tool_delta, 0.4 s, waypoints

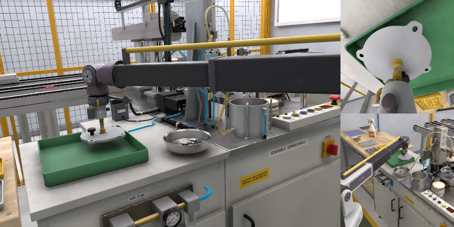R -242 291 899, 0 100 0, 25 0 -97, 0. Camera 338, -1 26 97, 100 6 0

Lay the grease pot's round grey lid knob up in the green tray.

R501500530500500500500
